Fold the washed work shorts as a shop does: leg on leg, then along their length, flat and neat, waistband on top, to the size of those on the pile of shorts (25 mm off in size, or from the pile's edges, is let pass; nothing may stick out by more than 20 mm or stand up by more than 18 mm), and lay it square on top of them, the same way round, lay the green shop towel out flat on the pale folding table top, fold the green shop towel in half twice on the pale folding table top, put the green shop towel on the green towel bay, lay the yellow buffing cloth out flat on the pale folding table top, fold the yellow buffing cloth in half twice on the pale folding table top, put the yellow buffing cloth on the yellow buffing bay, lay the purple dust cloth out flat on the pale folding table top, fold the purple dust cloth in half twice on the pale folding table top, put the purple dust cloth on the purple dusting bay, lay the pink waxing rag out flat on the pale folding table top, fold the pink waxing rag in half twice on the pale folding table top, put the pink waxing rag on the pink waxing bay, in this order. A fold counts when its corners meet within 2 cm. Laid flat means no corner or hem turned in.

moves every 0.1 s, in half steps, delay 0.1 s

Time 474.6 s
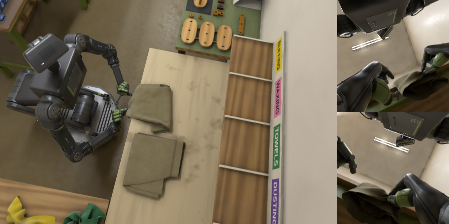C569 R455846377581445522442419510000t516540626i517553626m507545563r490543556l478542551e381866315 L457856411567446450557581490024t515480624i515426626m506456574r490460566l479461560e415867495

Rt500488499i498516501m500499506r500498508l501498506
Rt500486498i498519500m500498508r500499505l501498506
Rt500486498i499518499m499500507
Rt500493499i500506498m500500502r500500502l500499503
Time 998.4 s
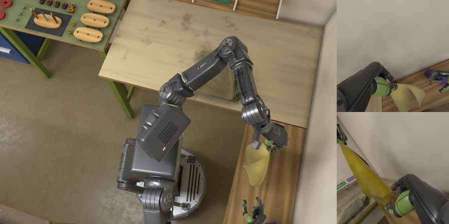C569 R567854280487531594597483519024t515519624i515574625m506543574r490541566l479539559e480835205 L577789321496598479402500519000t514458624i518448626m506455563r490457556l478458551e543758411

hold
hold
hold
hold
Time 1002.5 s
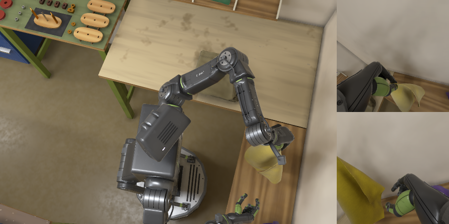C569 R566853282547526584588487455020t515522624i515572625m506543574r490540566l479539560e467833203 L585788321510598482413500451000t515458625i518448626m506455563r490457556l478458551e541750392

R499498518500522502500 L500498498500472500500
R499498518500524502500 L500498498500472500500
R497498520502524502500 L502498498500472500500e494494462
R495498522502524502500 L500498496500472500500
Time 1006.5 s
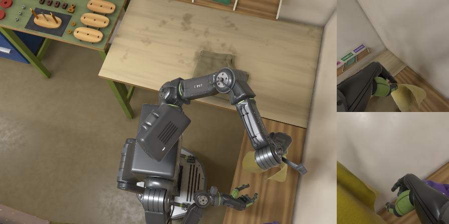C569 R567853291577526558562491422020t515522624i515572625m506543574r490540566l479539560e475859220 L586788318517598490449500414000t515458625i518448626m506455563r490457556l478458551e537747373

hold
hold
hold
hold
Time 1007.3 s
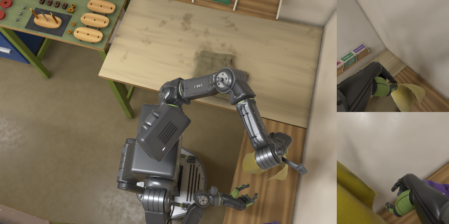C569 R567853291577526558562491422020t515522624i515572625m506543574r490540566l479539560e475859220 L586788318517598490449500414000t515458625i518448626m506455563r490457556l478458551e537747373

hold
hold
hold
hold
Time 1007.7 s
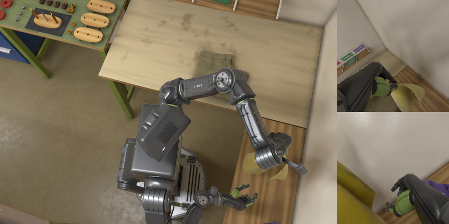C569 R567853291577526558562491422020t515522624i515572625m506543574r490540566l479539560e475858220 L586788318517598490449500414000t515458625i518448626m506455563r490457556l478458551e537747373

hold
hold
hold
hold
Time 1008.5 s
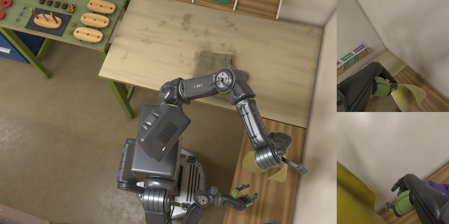C569 R567853291577526558562491422020t515522624i515572625m506543574r490540566l479539560e475858220 L586788318517598490449500414000t515458625i518448626m506455563r490457556l478458551e537747373

hold
hold
hold
hold
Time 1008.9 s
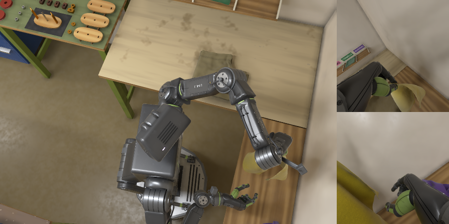C569 R567853291577526558562491422020t515522624i515572625m506543574r490540566l479539560e475858220 L586788318517598490449500414000t515458625i518448626m506455563r490457556l478458551e537747373

hold
hold
R508498510500502502500
R519496519500504502500
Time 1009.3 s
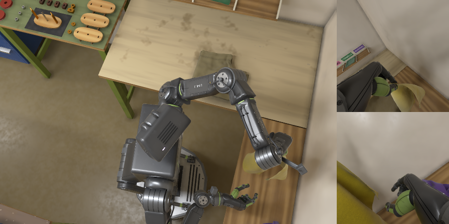C569 R567853291577526558562491422020t515522624i515572625m506543574r490540566l479539560e475858220 L586788318518598490449500414000t515458625i518448626m506455563r490457556l478458551e537747373

R529496527500506504500
R535496530500508506500
R540496532500508506500
R539496530498508506500
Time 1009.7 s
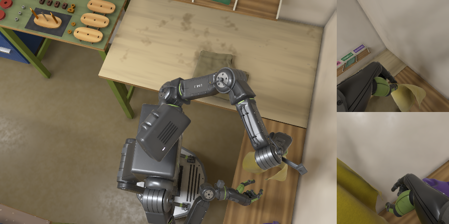C569 R574853296579528554558494419020t515522624i515572625m506543574r490540566l479539560e483864228 L586788318517598490449500414000t515458625i518448626m506455563r490457556l478458551e537747373

R535496524498506504500
R531496519500504504500
R529498515500502502500
R527496515
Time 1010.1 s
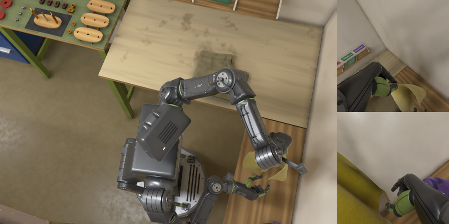C569 R582853300580531551555495417020t515522624i515572625m506543574r490540566l479539560e492868237 L586788318517598490449500414000t515458625i518448626m506455563r490457556l478458551e537747372

R521498513
R516498509
R512498505
R508498502
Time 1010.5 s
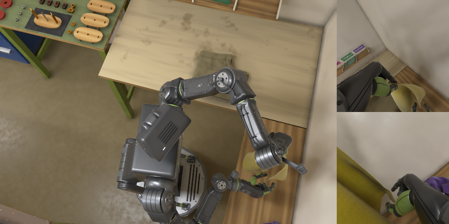C569 R587853302580531551555495417020t515522624i515572625m506543574r490540566l479539560e496868240 L586788318517598490449500414000t515458625i518448626m506455563r490457556l478458551e537747372

hold
R498496502
hold
hold
hold
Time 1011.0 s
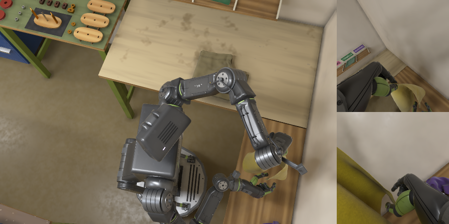C569 R588853302580531551555495417020t515522624i515572625m506543574r490540566l479539560e497868240 L586788318518598490449500414000t515458625i518448626m506455563r490457556l478458551e537747372

hold
hold
hold
hold
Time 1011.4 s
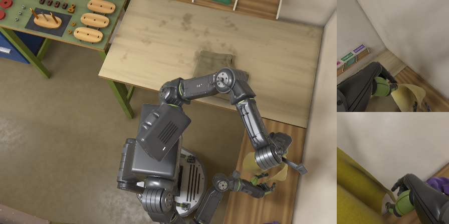C569 R588853302580531551555495417020t515522624i515572625m506543574r490540566l479539560e497868240 L586788318517598490449500414000t515458625i518448626m506455563r490457556l478458551e537747372

hold
hold
hold
hold
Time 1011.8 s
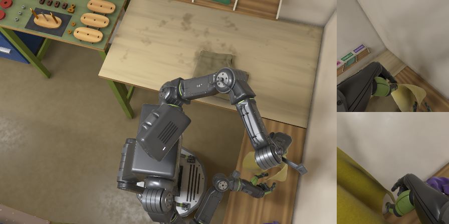C569 R588853302580531551555495417020t515522624i515572625m506543574r490540566l479539560e497868240 L586788318517598490449500414000t515458625i518448626m506455563r490457556l478458551e537747372

hold
hold
hold
hold
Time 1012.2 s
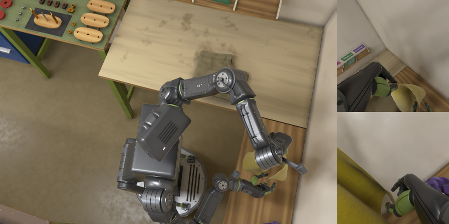C569 R588853302580531551555495417020t515522624i515572625m506543574r490540566l479539560e497868240 L586788318517598490449500414000t515458625i518448626m506455563r490457556l478458551e537747372

hold
hold
hold
hold
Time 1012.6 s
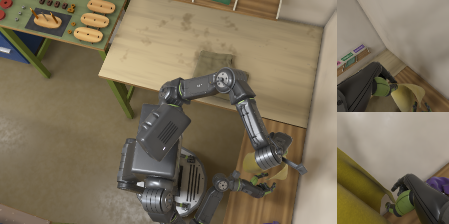C569 R588853302580531551555495417020t515522624i515572625m506543574r490540566l479539560e497868240 L586788318517598490449500414000t515458625i518448626m506455563r490457556l478458551e537747372

hold
hold
hold
hold
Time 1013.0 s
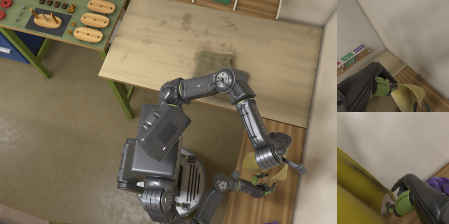C569 R588853302580531551555495417020t515522624i515572625m506543574r490540566l479539560e497868240 L586788318517598490449500414000t515458625i518448626m506455563r490457556l478458551e537747372

hold
hold
hold
hold
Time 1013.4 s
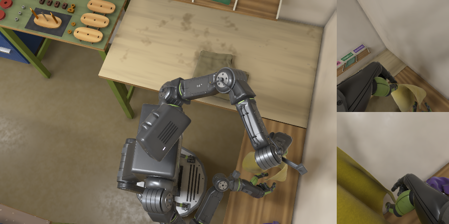C569 R588853302580531551555495417020t515522624i515572625m506543574r490540566l479539560e497868240 L586788318517598490449500414000t515458625i518448626m506455563r490457556l478458551e537747372

hold
hold
hold
hold
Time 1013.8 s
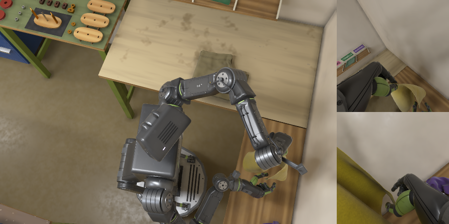C569 R588853302580531551555495417020t515522624i515572625m506543574r490540566l479539560e497868240 L586788318517598490449500414000t515458625i518448626m506455563r490457556l478458551e537747372

hold
hold
hold
hold
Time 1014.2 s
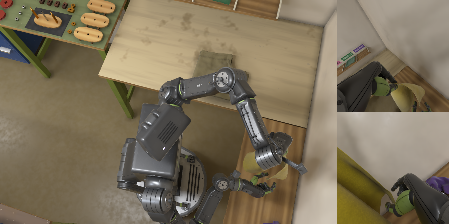C569 R588853302580531551555495417020t515522624i515572625m506543574r490540566l479539560e497868240 L586788318517598490449500414000t515458625i518448626m506455563r490457556l478458551e537747372

hold
hold
hold
hold
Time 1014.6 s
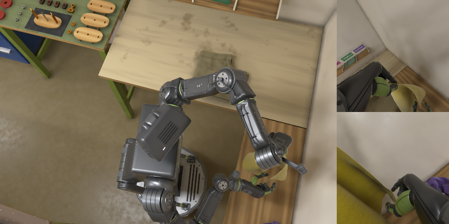C569 R588853302580531551555495417020t515522624i515572625m506543574r490540566l479539560e497868240 L586788318517598490449500414000t515458625i518448626m506455563r490457556l478458551e537747372

hold
hold
hold
hold
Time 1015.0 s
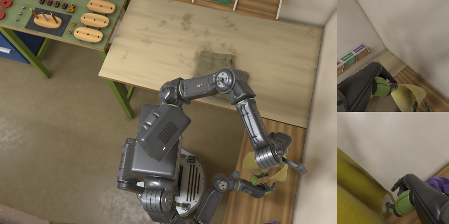C569 R588853302580531551555495417020t515522624i515572625m506543574r490540566l479539560e497868240 L586788318517598490449500414000t515458625i518448626m506455563r490457556l478458551e537747372

hold
hold
hold
hold
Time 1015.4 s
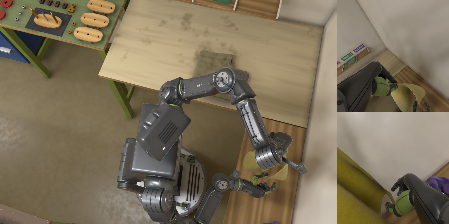C569 R588853302580531551555495417020t515522624i515572625m506543574r490540566l479539560e497868240 L586788318517598490449500414000t515458625i518448626m506455563r490457556l478458551e537747372

hold
hold
hold
hold
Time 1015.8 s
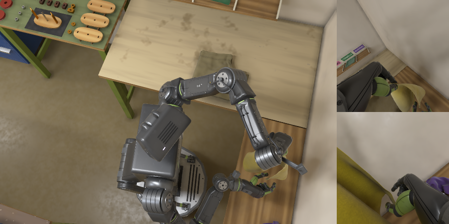C569 R588853302580531551555495417020t515522624i515572625m506543574r490540566l479539560e497868240 L586788318517598490449500414000t515458625i518448626m506455563r490457556l478458551e537747372

hold
hold
hold
hold
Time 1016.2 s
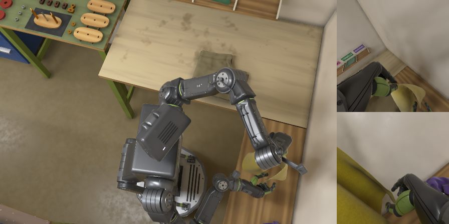C569 R588853302580531551555495417020t515522624i515572625m506543574r490540566l479539560e497868240 L586788318517598490449500414000t515458625i518448626m506455563r490457556l478458551e537747372

hold
hold
hold
hold
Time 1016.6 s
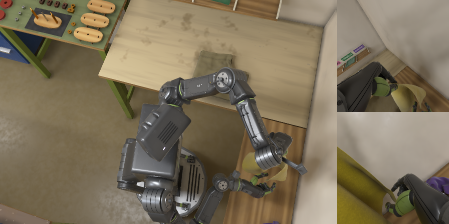C569 R588853302580531551555495417020t515522624i515572625m506543574r490540566l479539560e497868240 L586788318517598490449500414000t515458625i518448626m506455563r490457556l478458551e537747372

hold
hold
hold
hold
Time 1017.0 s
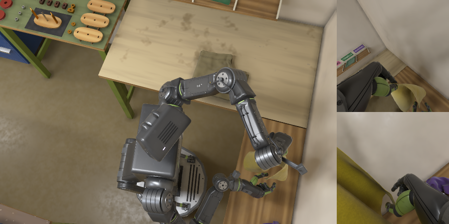C569 R588853302580531551555495417020t515522624i515572625m506543574r490540566l479539560e497868240 L586788318517598490449500414000t515458625i518448626m506455563r490457556l478458551e537747372

hold
hold
hold
hold
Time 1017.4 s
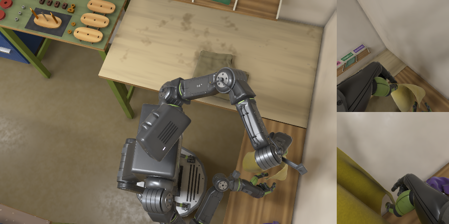C569 R588853302580531551555495417020t515522624i515572625m506543574r490540566l479539560e497868240 L586788318517598490449500414000t515458625i518448626m506455563r490457556l478458551e537747372

Rt500501500
Rt500505500i500496500
hold
R496498502t500504500i500496500
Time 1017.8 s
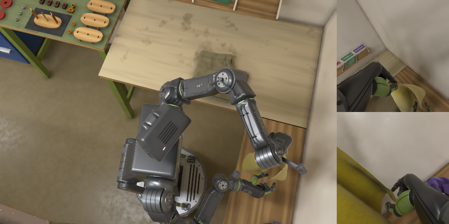C569 R588853302580531551555495417018t515524624i515571625m506543574r490540566l479539560e497868240 L586788318517598490449500414000t515458625i518448626m506455563r490457556l478458551e537747372

Rt500504500i500496500
Ri500496500
Rt500503500i500496500
Rt500503500i500496500
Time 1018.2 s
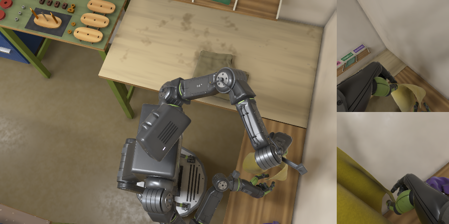C569 R588853302580531551555495417010t515529624i516566625m506543574r490540566l479539560e497868240 L586788318517598490449500414000t515458625i518448626m506455563r490457556l478458551e537747372

Rt500503500i500496500
Rt500504500i500495500
Ri500495500
Rt499504500i500495500
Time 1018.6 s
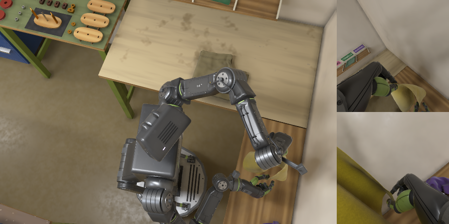C569 R588853302580531551555495417004t515533624i516561625m506543574r490540566l479539560e497868240 L586788318517598490449500414000t515458625i518448626m506455563r490457556l478458551e537747372

Rt500504500i501495500
Rt500504500i501495500
Rt500504500i501495500
Rt500504500i501495499
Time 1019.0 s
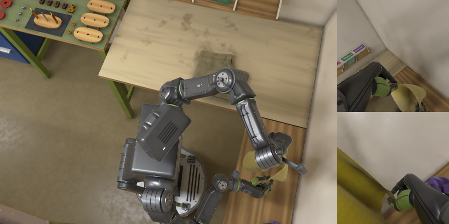C569 R588853302580531551555495417000t515538624i516555626m506543574r490540566l479539560e497868240 L586788318517598490449500414000t515458625i518448626m506455563r490457556l478458551e537747372

Rt500504500i501495499
Rt500506500i501494499
Rt500507499
Ri500497499
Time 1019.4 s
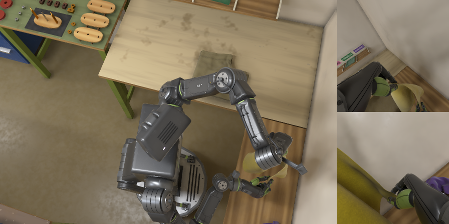C569 R588853302580531551555495417000t515539625i517554626m506543574r490540566l479539560e497868240 L586788318517598490449500414000t515458625i518448626m506455563r490457556l478458551e537747372

R496498502t500509497i500492498r500500499
Rt501513496i501488496m500500497r500500497l500500498
R496498502t502516494i503484494l501500497
R496498502m500500497r500500497
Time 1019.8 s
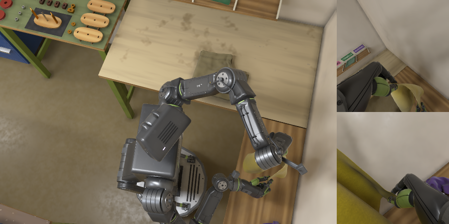C569 R587853302580531551555495417000t514539626i516554626m506543573r490541565l479539559e497868240 L586788318517598490449500414000t515458625i518448626m506455563r490457556l478458551e537747372

Rm500500497r500500497l501501497
Rm500500497
Rm500500497r500500497l500500498
Rm500500497l500500498
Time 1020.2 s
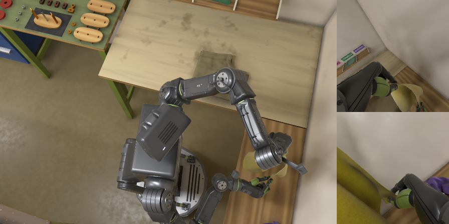C569 R587853302580531551555495417000t516539625i519553626m506544569r491541561l479540555e497868240 L586788318517598490449500414000t515458625i518448626m506455563r490457556l478458551e537747372

Rm500500497r499500497l500500498
Rm500500497l500501498
Rm500500497r500501498l500501498
Rm500501498
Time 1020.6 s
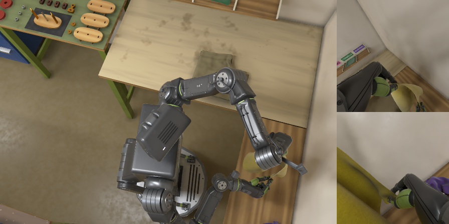C569 R587853302580531551555495417000t516539625i519553626m506544565r490540558l479540553e497868240 L586788318517598490449500414000t515458625i518448626m506455563r490457556l478458551e537747372

Rt500515495r500501499l500501499
Rm500501499r499501499
hold
Rr500501499
Rr500501499
hold
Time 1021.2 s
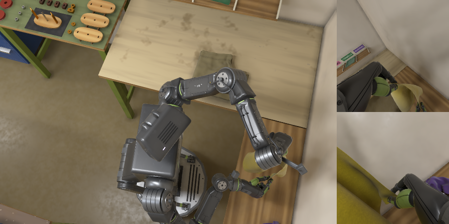C569 R587853302580531551555495417000t515539625i519553626m506545563r490542556l478542551e497868240 L586788318517598490449500414000t515458625i518448626m506455563r490457556l478458551e537747372

hold
hold
hold
hold
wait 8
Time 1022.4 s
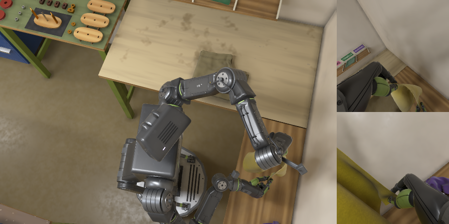C569 R587853302580531551555495417000t514539625i519553626m506545563r490543556l478542551e497868240 L586788318517598490449500414000t515458625i518448626m506455563r490457556l478458551e537747372

hold
hold
hold
hold
hold
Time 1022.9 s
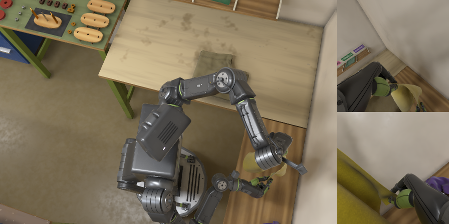C569 R587853302580531551555495417000t514540625i519552626m506545563r490543556l478542551e497868240 L586788318517598490449500414000t515458625i518448626m506455563r490457556l478458551e537747372

hold
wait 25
R498494498500494498500 L496498508500504498500
R498490492500486498500 L497500516500508498500
R495486486498478498500 L495500520498512498500
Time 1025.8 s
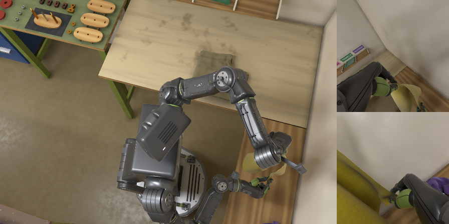C569 R587852302579531554558495418000t513540625i519552626m506545563r490543556l478542551e496868239 L586788319518598489447501415000t515458625i518448626m506455563r490457556l478458551e537747373

R493484484498474496500 L493502522500516498500
R493484486498474496500 L493502522500516498500
R494482494498474496500e505432430 L495502520500514498500
R494484492498474496500e530384411 L497504518500514498500
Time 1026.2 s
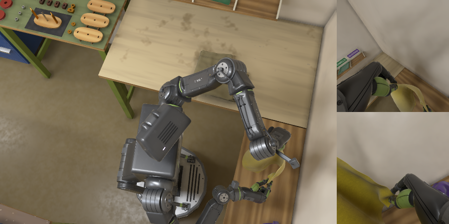C569 R586849299568530567571492430000t512540625i519552626m506545563r490543556l478542551e493860227 L585789323518597487438501421000t514458625i518448626m506455563r490457556l478458551e537746381

R493486484498472496500e522366411 L497506522500516498500e496498534
R493486478498468498500e499388432 L495506524500518498500
R491482482498464498500e482414451 L493504526500520496500
R491482486498464496500 L493504526500520496500
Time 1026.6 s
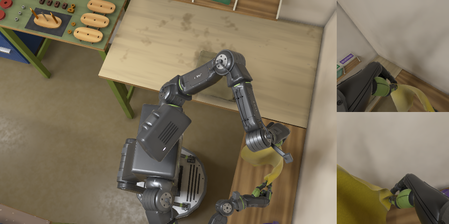C569 R584846296553529580585489448000t512540625i519552626m506545563r490543556l478542551e496836210 L585791327518597485429502430000t514458624i518448626m506455563r490457556l478458551e536745389

R491482488498464496500 L493506526500520498500
R493480486498462496500 L493510526500520498500
R493478488496462496500 L493510526500520496500
R494476490496464496500 L495508526500518496500
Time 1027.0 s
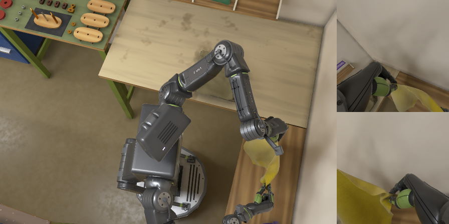C569 R582842294530529591595486473000t511541625i520552626m506545563r490543556l478542551e492826204 L584793332518597482419504441000t513458624i518448626m506455563r490457556l478458551e536747399

R492472492494466496500 L493510526500520498500
R492472490490466496500e510464496 L491512526500524496500
R490468490486466497500e510466498 L491514528500526496500
R488466491482468499500e512470499 L491516530500526496500
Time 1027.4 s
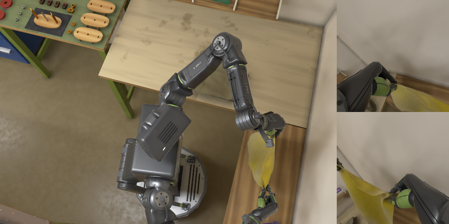C569 R580837291507534594598482499000t511541625i520552626m506545563r490543556l478542551e492817202 L583796337518596479411507456000t513458624i518448626m506455563r490457556l478458551e536750410

R488462491478472497500 L491516530500526496500
R490464492478476497500 L491516528500526496500
R488464497474490497500 L493514524498526496500
R486466499468504495500 L493514520498522496500
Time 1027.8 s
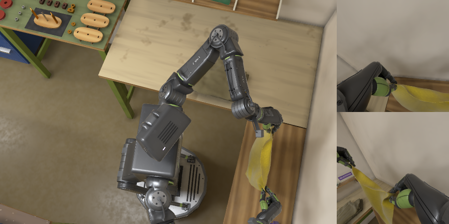C569 R577831289490548587596483520000t511541624i520552626m506545563r490543556l478542551e494810202 L581799343516596476404510474000t512458624i518448626m506455563r490457556l478458551e534755422

R486464499466512494500 L493512518500520496500
R486466501468514493500 L493512518500520498500
R486468501468514493500 L495514516500522498500
R486468501468514493500 L495516516500520496500e487526533
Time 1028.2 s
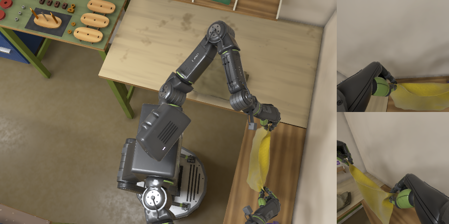C569 R575825288500568573597483516000t511541624i520552626m506545563r490543556l478542551e492798201 L580803346514595473401511489000t512458624i518448626m506455563r490457556l478458551e533762431

R486466503466516496500 L495516516500520496500
R486466505466518498500 L493514516500522496500
R488466505468518497500 L493514514500522496500
R490468504470518497500 L495516512500520496500
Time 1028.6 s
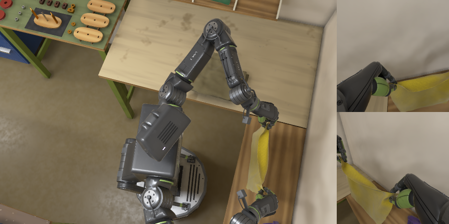C569 R572818287511585551598483507000t511541624i520552626m506545563r490543556l478542551e492787203 L579807349512595471401515507000t511457624i518449626m506455563r490457556l478458551e529769440

R490468504470516497500 L494514510500518498500
R490472504472514499500 L494512510500518498500
R490478504478512499500 L496510510500514498500
R490484504484510499500 L496508508500510498500
